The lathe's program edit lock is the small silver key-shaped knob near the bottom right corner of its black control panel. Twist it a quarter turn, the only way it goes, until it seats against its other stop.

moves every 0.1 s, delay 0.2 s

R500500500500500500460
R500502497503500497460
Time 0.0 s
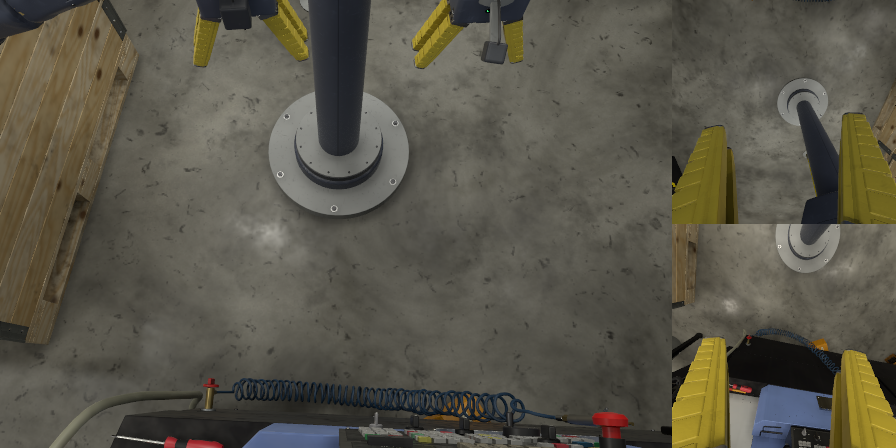C572 R469658362500600500600500507110e387626352 L547668367500600500400500493110e628628390

R501505493508499492460
R502510487515499485500
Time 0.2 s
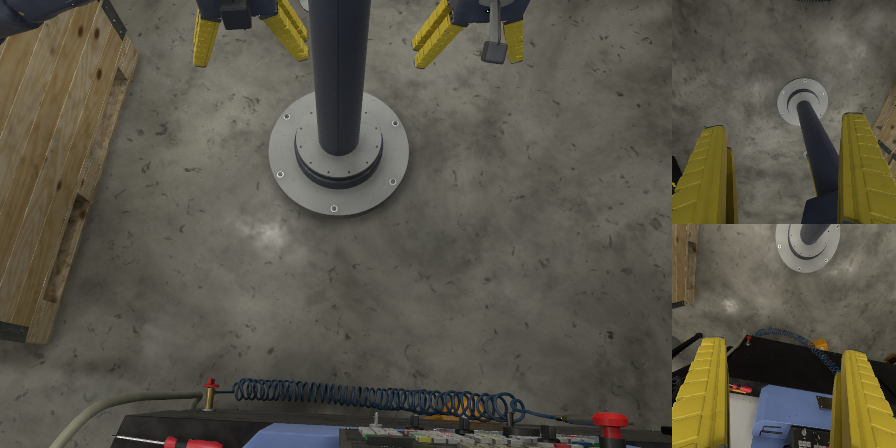C572 R469659361501600502600499507110e387627352 L547668367500600500400500493110e628628390

R504514481520499479500
R505517476522501475460
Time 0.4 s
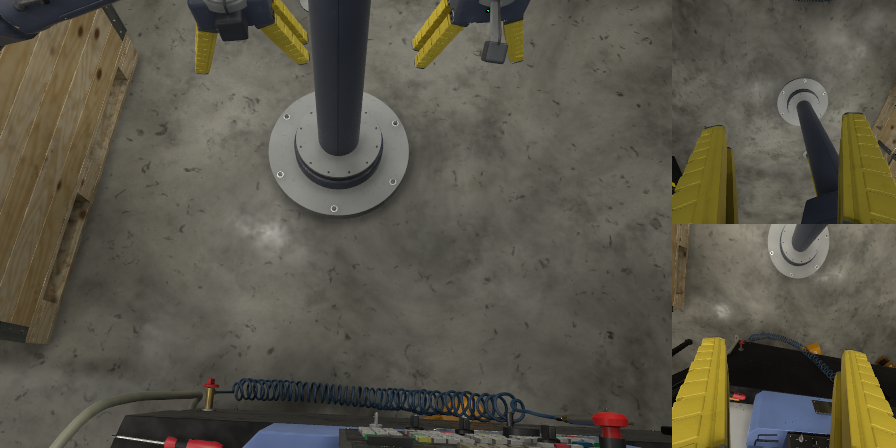C572 R470660359511599512599488508103e383634353 L547668367500600500400500493110e628628390

R506518472522504474460
R508519470520509474460
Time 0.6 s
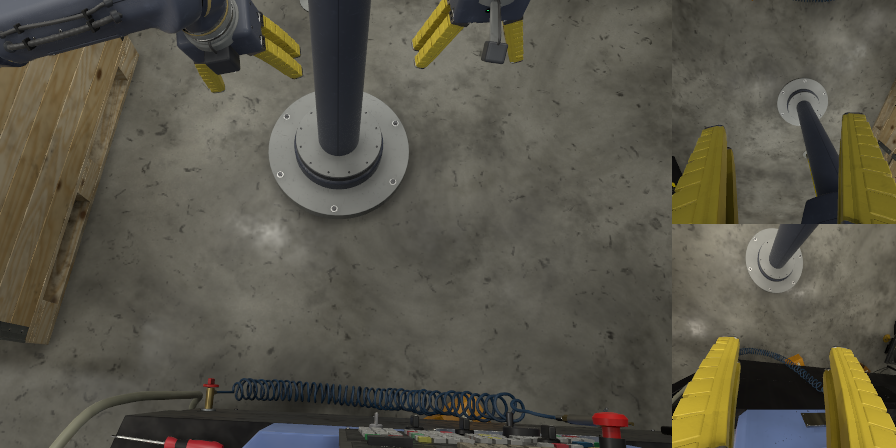C572 R471664354528592528595470504078e377644356 L547668367500600500400500493110e628628390

R510519468519514475460
R512520466517518477464
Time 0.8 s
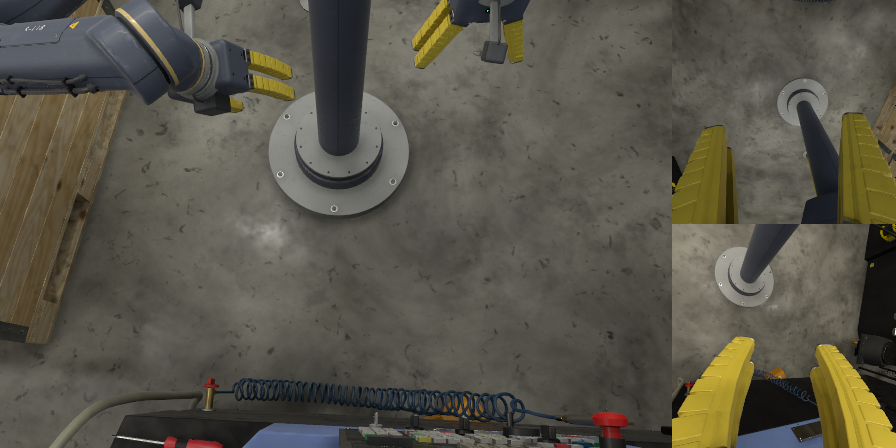C572 R473668348546579540588453493051e374654359 L547668367500600500400500493110e628628390

R513519465516522478500
R515518465516525480500
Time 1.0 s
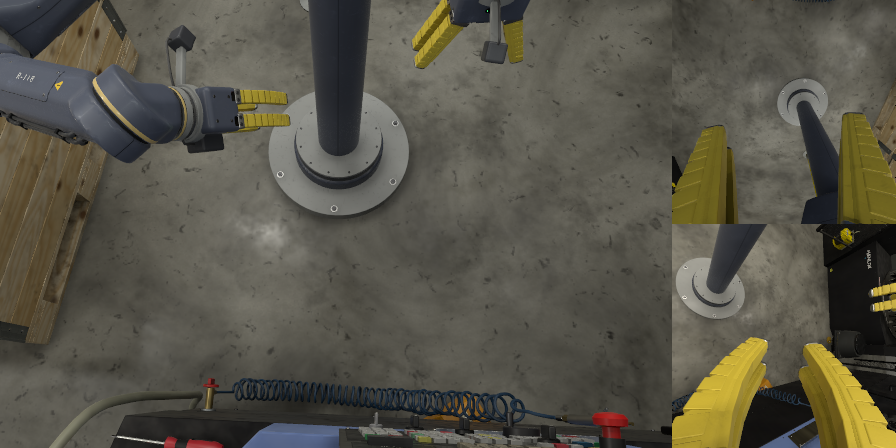C572 R475672340563565543577441475024e371663362 L547668367500600500400500493110e628628390

R515518465516527481500
R517517465515527482500
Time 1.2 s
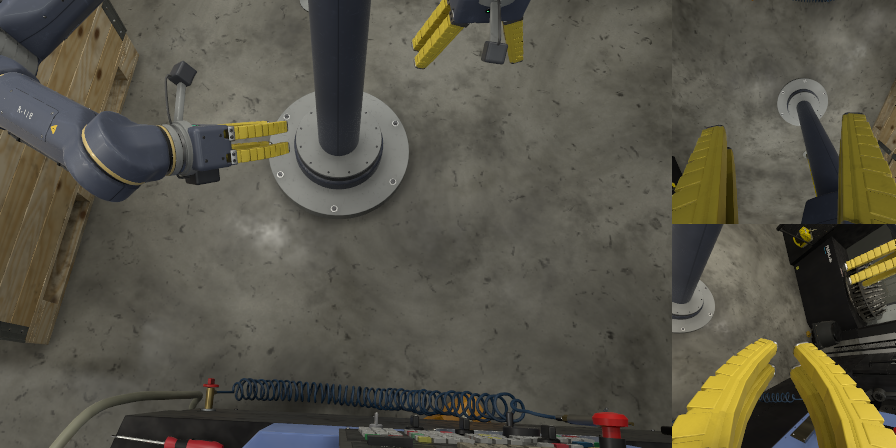C572 R478676333579549537562435455017e369671365 L547668367500600500400500493110e628628390

R517516465515528482500
R518515465515528482500
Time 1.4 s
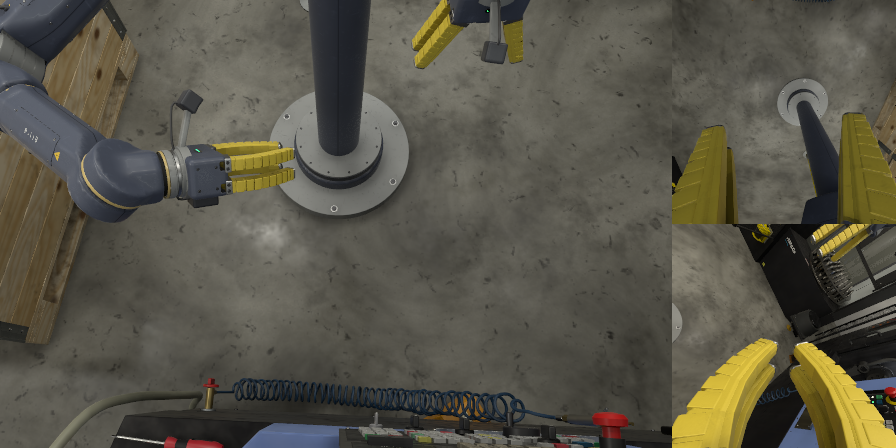C572 R482680325590535525543435437017e368678369 L547668367500600500400500493110e628628390

R519515465516528482500
R519515465516528482500e506534512
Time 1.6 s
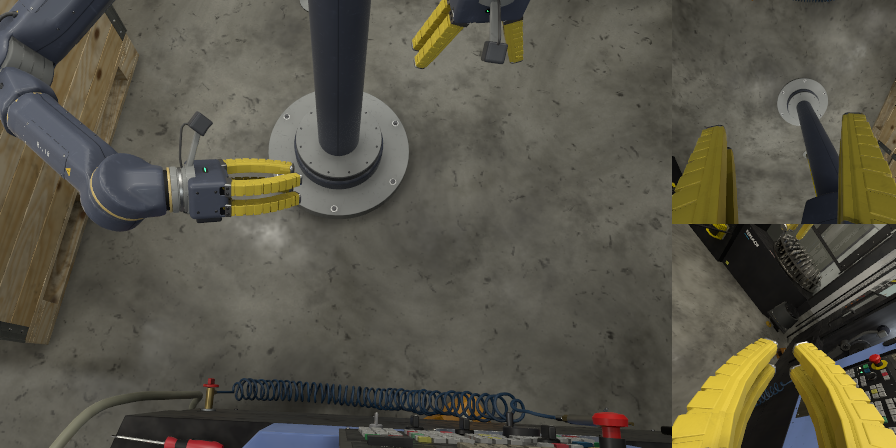C572 R485683317597521510521439424017e368685372 L547668367500600500400500493110e628628390

R519516464515528482500e510533510
R519516463514529483500e515533506
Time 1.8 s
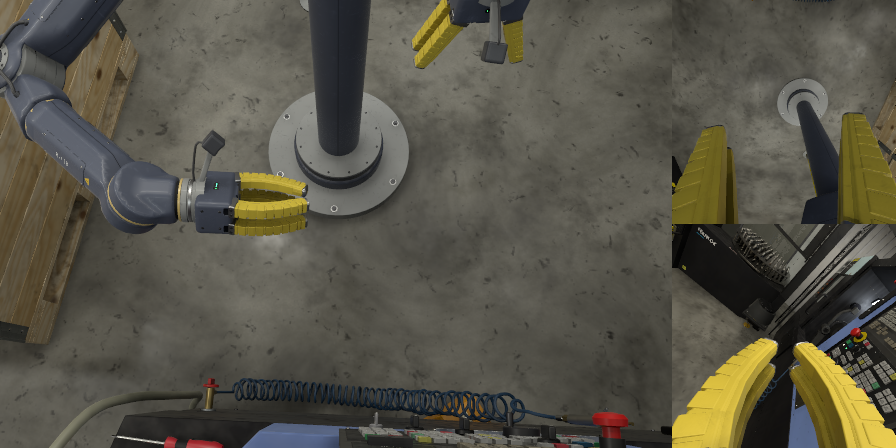C572 R489686310599509492498447415017e369692374 L547668367500600500400500493110e628628390

R519515464513528484500e519529500
R520514464512528484500
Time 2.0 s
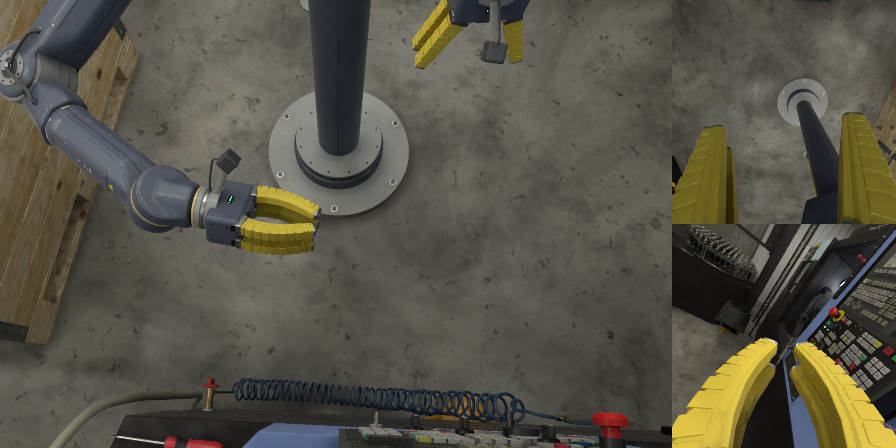C572 R493690301596499472474459413017e372699376 L547668367500600500400500493110e628628390

R520514464511528485500
R519514464510529486500e531508478
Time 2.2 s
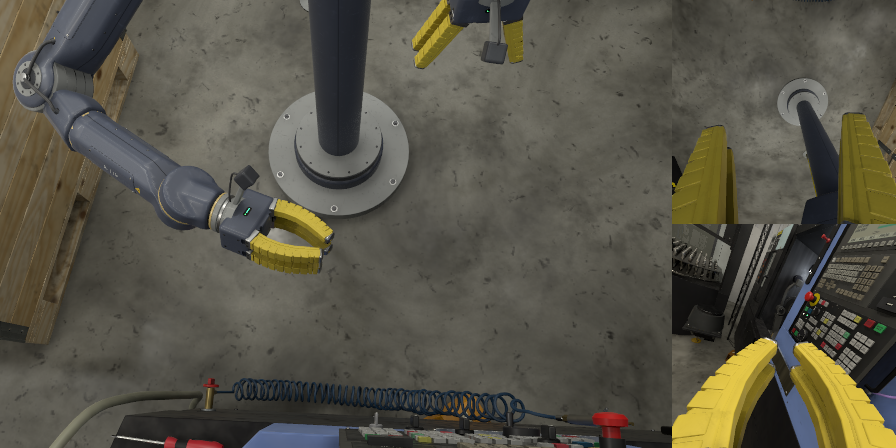C572 R498694291585491448448474419017e377704374 L547668367500600500400500493110e628628390

R519515463509530488500e542518478
R520516462509531491500e555527480
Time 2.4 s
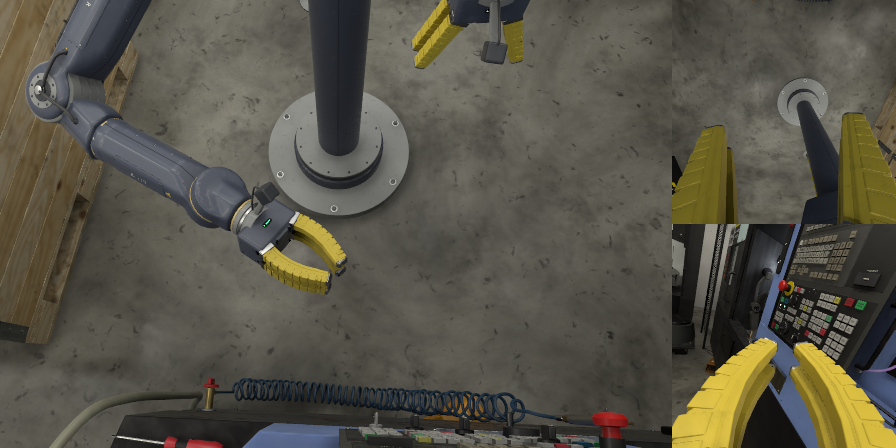C572 R500697286575488435434483427017e383705370 L547668367500600500400500493110e628628390

R520516463508531493500e566532483
R520516464508532494500
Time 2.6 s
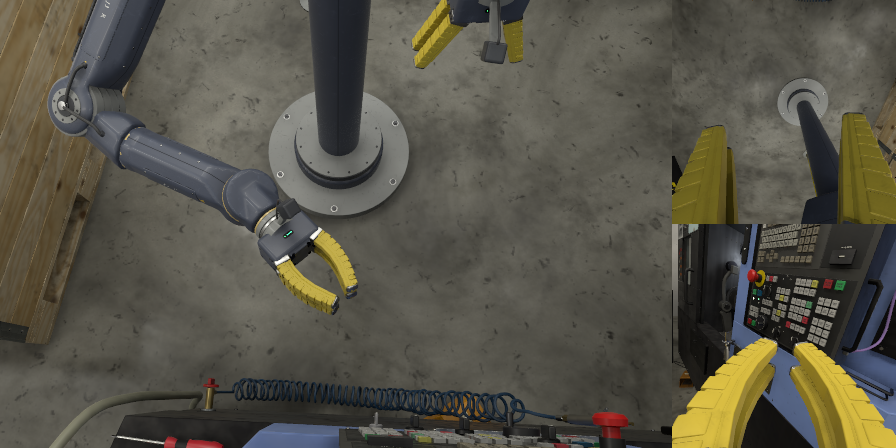C572 R504701277559488420419492442017e393711366 L547668367500600500400500493110e628628390

R519515464507532496500
R517512469506529498500
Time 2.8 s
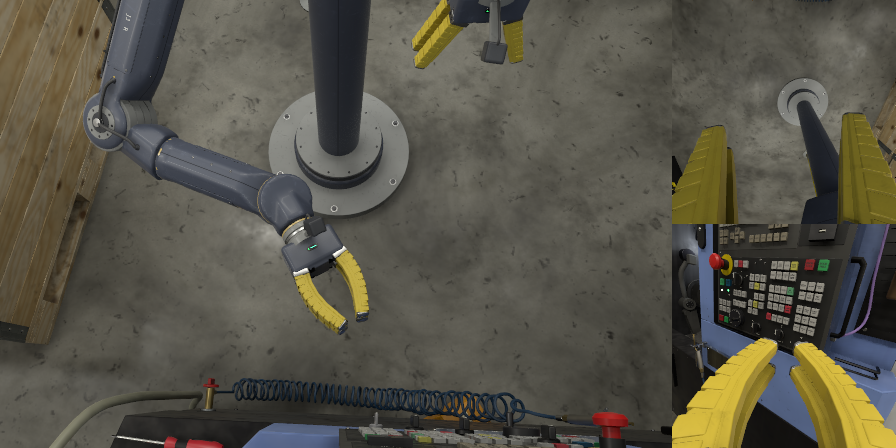C572 R507705269539491408408499461017e408718363 L547668367500600500400500493110e628628390

R515509475505525500500
R512506482504520501500
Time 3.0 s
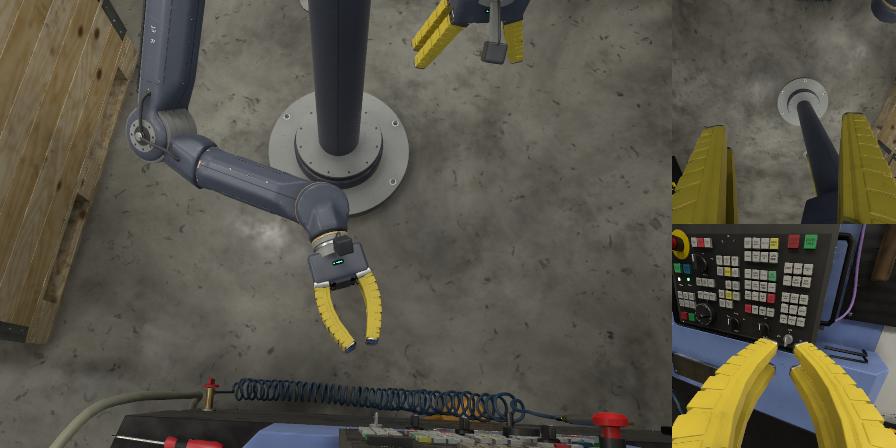C572 R510708262518496402402501482017e425723362 L547668367500600500400500493110e628628390

R510503487502515501500
R507500492501509500500
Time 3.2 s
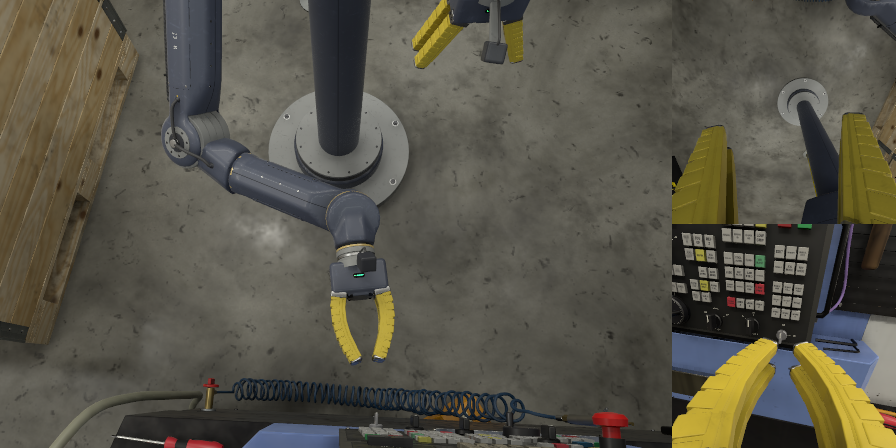C572 R512711258503499400400500497017e438725362 L547668367500600500400500493110e628628390

hold
R503497500
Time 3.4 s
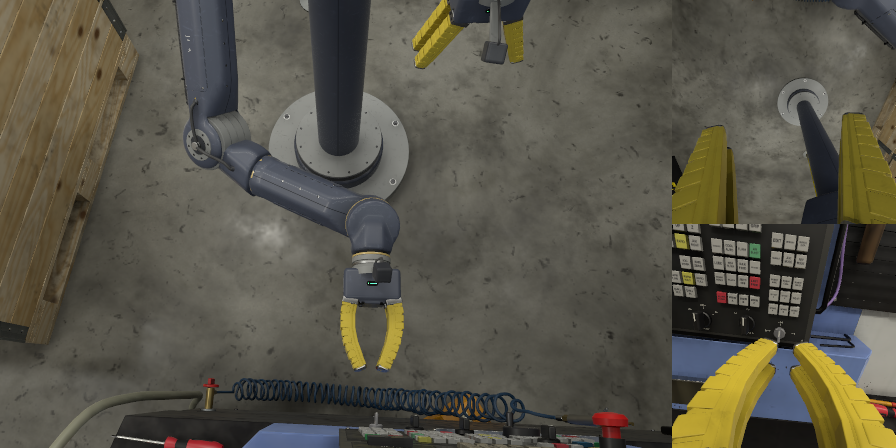C572 R514712256496500400400500504017e445725361 L547668367500600500400500493110e628628390

hold
hold
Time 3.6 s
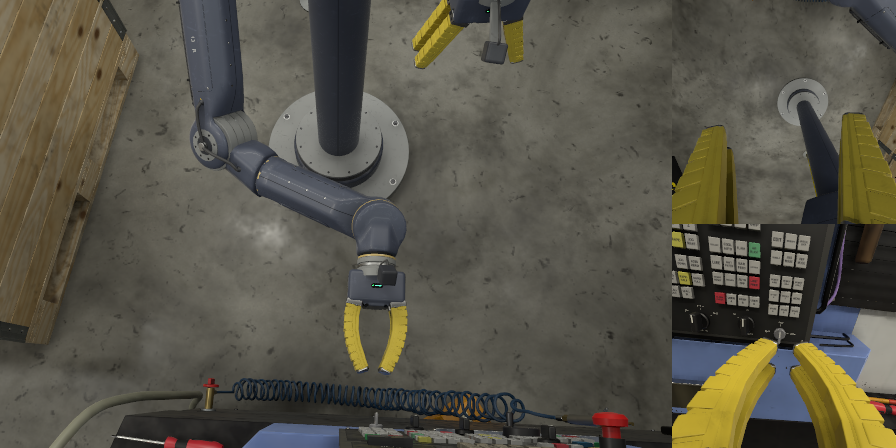C572 R514711256495500400400500505017e445725361 L547668367500600500400500493110e628628390

hold
hold
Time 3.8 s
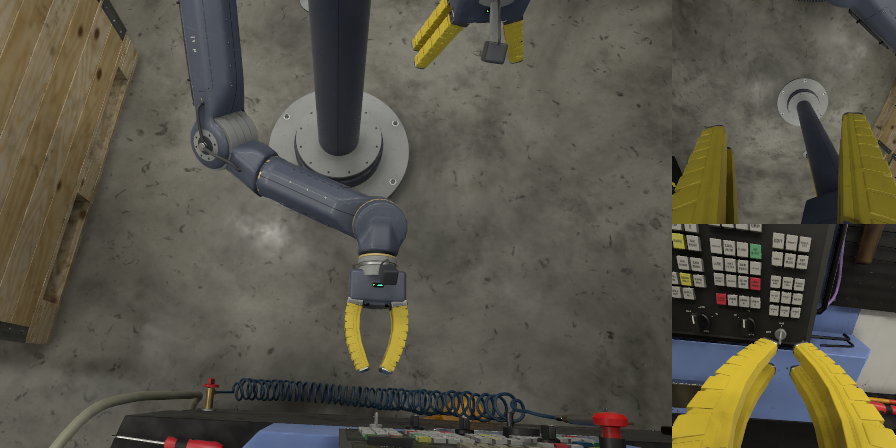C572 R514711256495500400400500505017e446725361 L547668367500600500400500493110e628628390

R501498499
hold
hold
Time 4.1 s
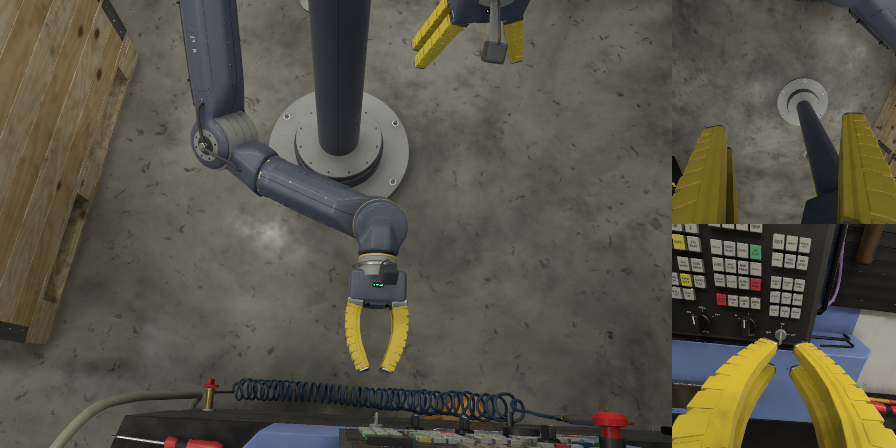C572 R514711256496500400400500504017e446725361 L547668367500600500400500493110e628628390

R500500498
R500502489
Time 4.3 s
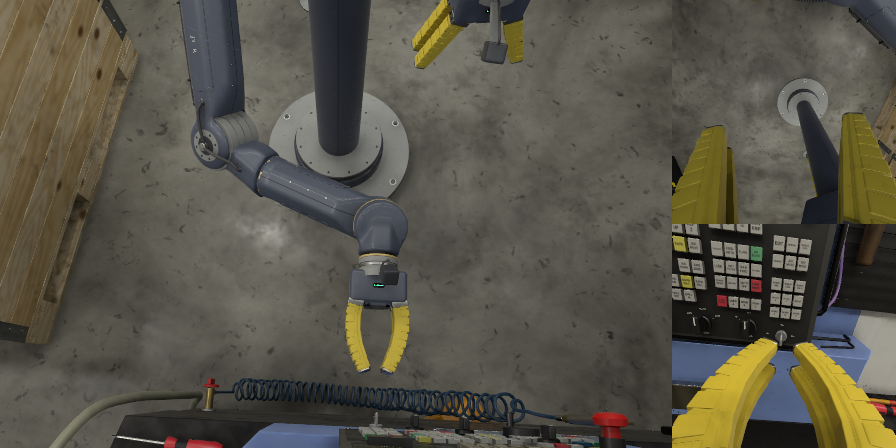C572 R515711255496500400400500504017e446725361 L547668367500600500400500493110e628628390

R501504479
R501505471
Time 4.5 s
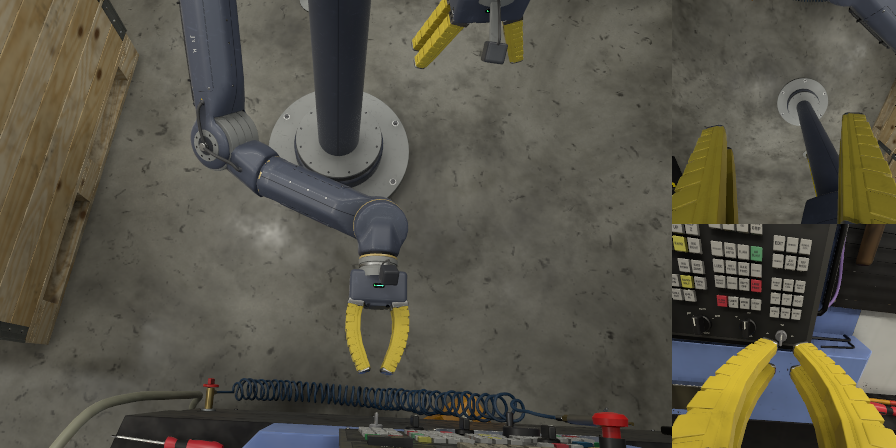C572 R515711255496500400400500504017e446724360 L547668367500600500400500493110e628628390

R501504469500499500500
R499502472
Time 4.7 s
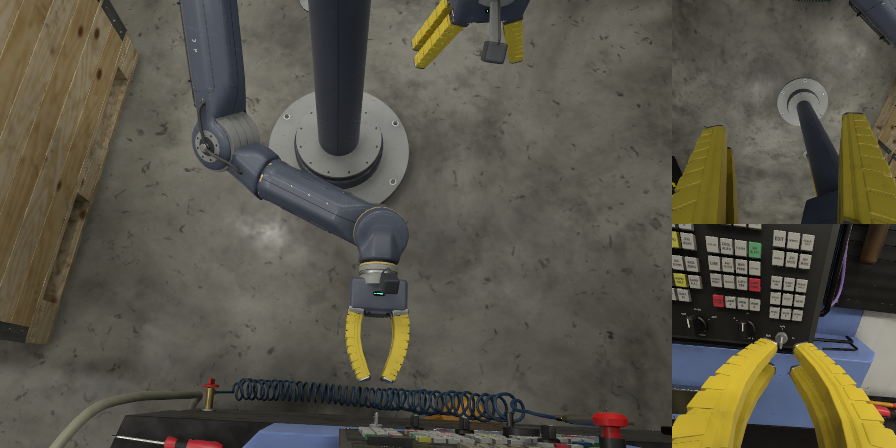C572 R515712249495500400400500505017e449721358 L547668367500600500400500493110e628628390

R499501477
R500500485
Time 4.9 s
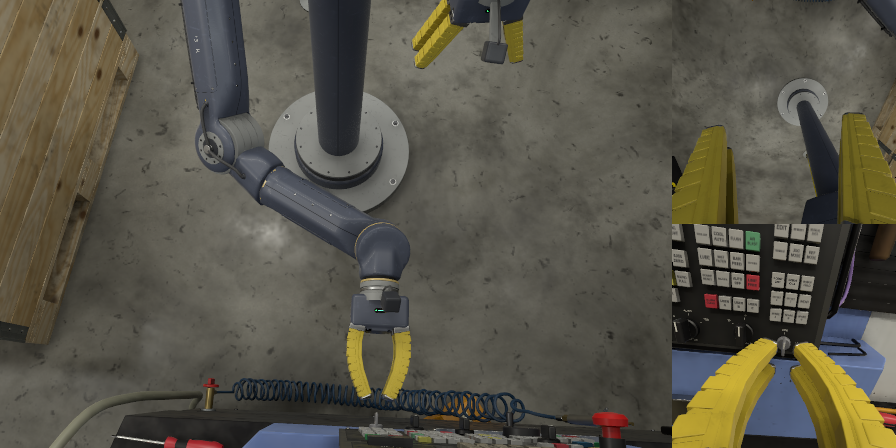C572 R515712242496499400400500504017e451718355 L547668367500600500400500493110e628628390

R500499491
hold
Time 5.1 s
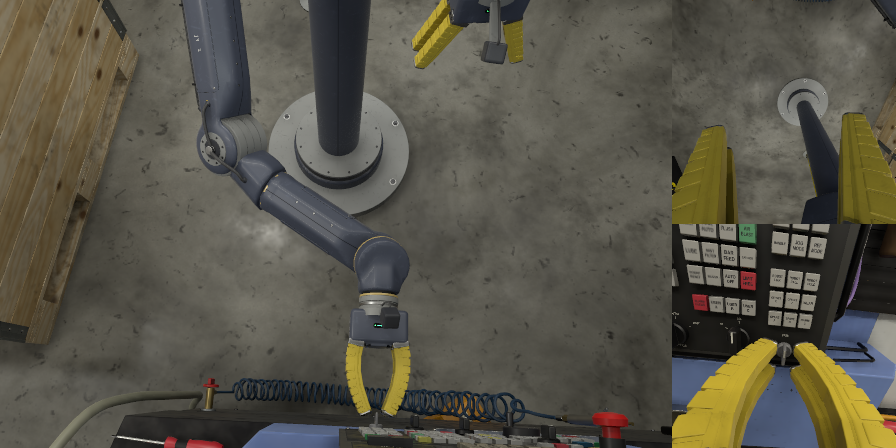C572 R515712238496499400400500504017e452715354 L547668367500600500400500493110e628628390

hold
hold
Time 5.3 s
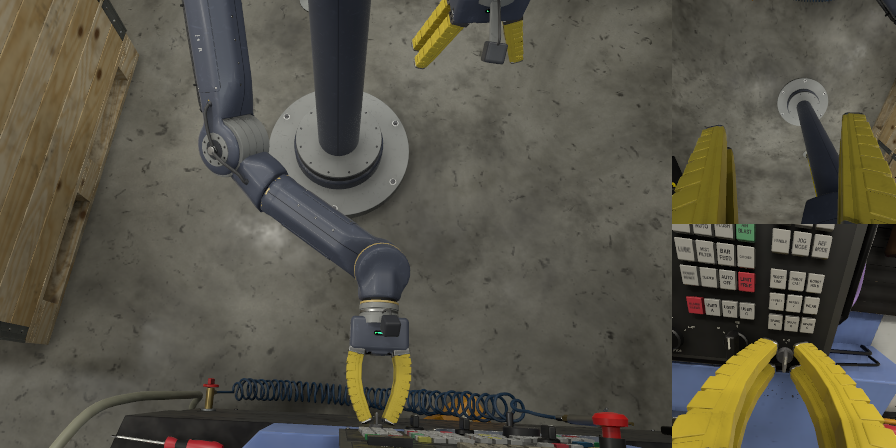C572 R515712237496500400400500504017e453715353 L547668367500600500400500493110e628628390

R500501499500500500483
hold
R500500500
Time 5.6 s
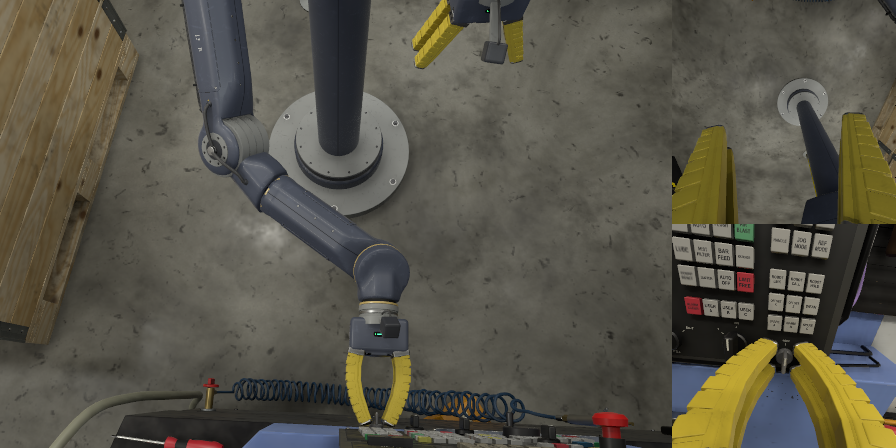C572 R515712237496500400400500504017e453715353 L547668367500600500400500493110e628628390

hold
hold
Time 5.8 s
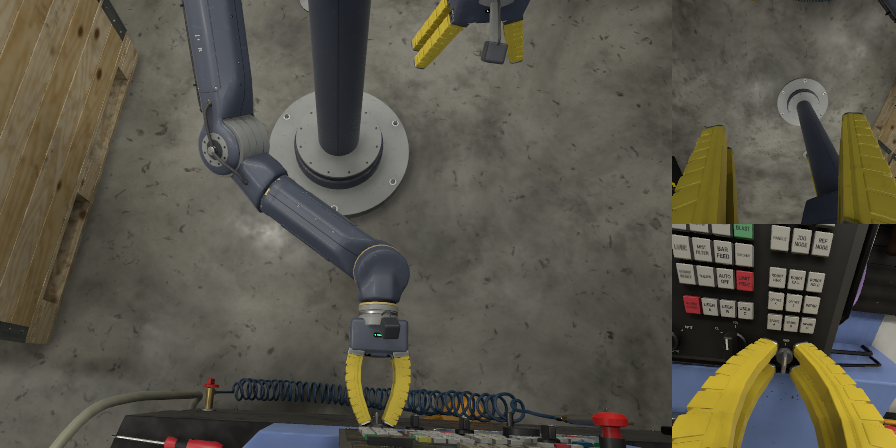C572 R515713236496500400400500504010e453715353 L547668367500600500400500493110e628628390

hold
R500500500500500498500
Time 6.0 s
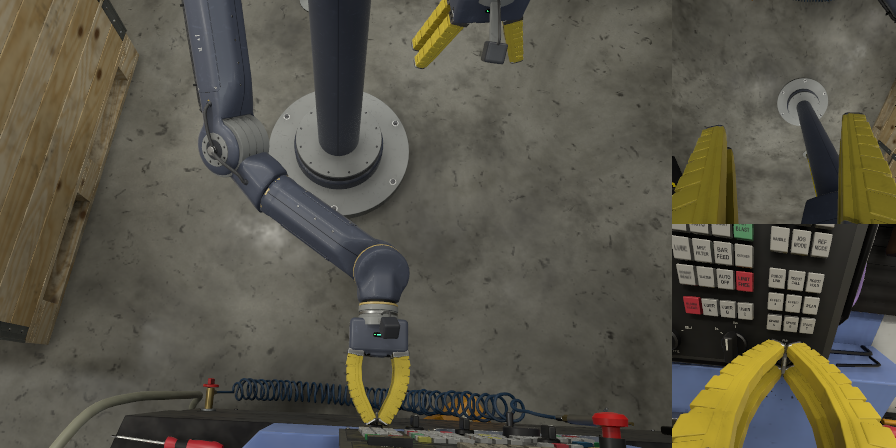C572 R515712236496500400400500504000e452715353 L547668367500600500400500493110e628628390

R500500500500500487500
R500500500499500474500
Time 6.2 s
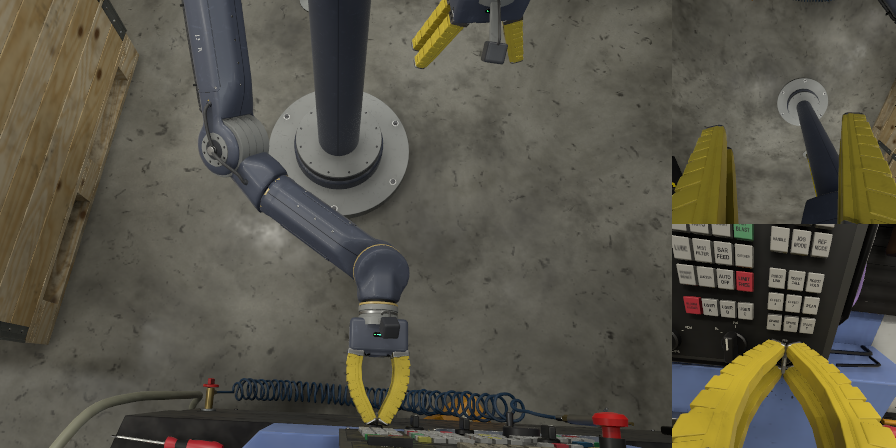C572 R515712236496500400400500504000e453715353 L547668367500600500400500493110e628628390

R501500500498500462500
R501500500498500455500
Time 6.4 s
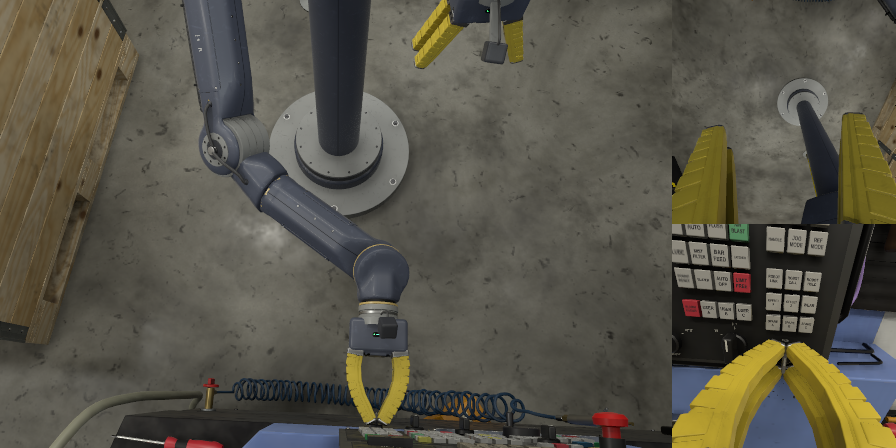C572 R515712236496500400401513504000e454717355 L547668367500600500400500493110e628628390

R501500500498500453500
R501500500498500452500e514510511
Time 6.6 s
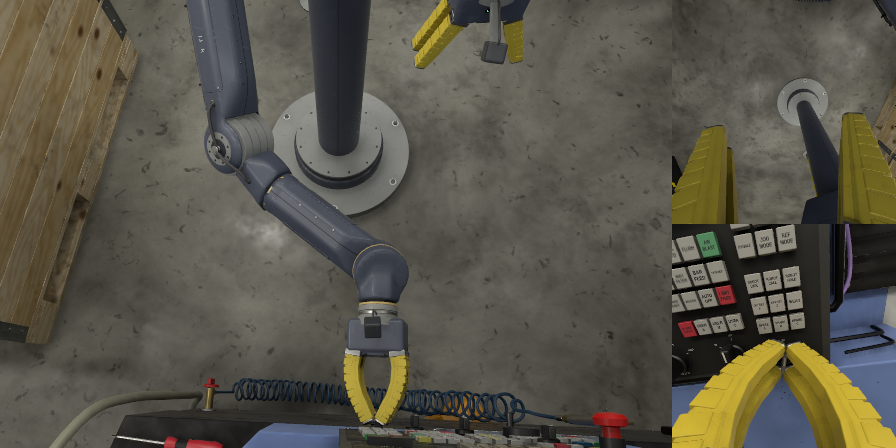C572 R515712236496500400409542503000e457719357 L547668367500600500400500493110e628628390

R501500500498500452500
R501500500498500453500
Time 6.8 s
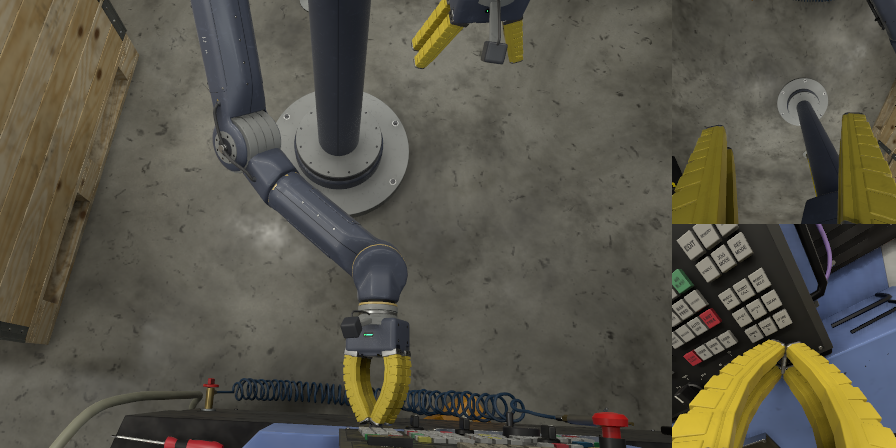C572 R515712236496500400429571503000e459722359 L547668367500600500400500493110e628628390

R501500500498500459500
R501500500498500466500
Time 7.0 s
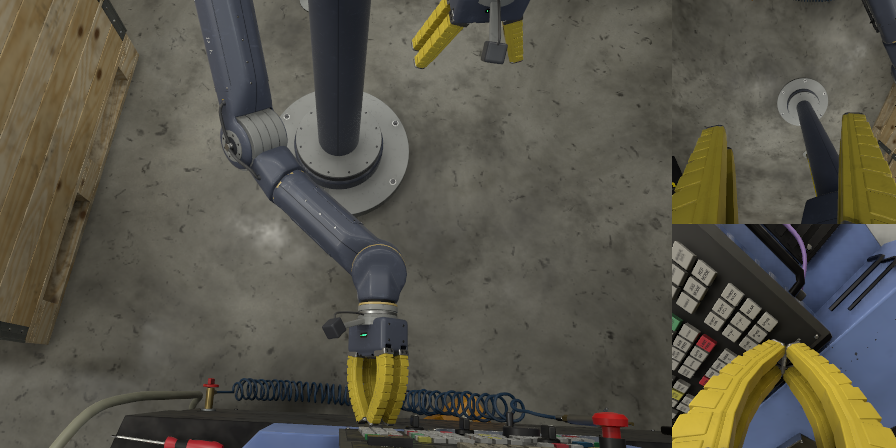C572 R515713236496500400458591502000e463724362 L547668367500600500400500493110e628628390

R501500500499500474500
R501500500499500482500
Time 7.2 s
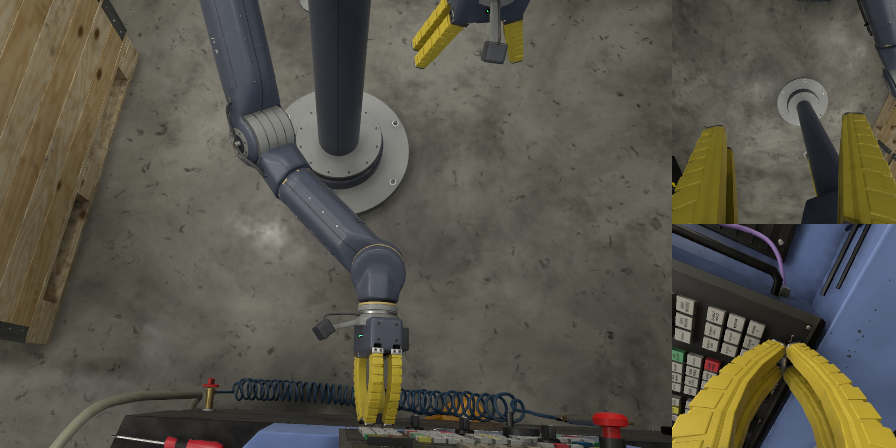C572 R515713236496500400486599500000e466725364 L547668367500600500400500493110e628628390

R501500500499500490500
R501500500
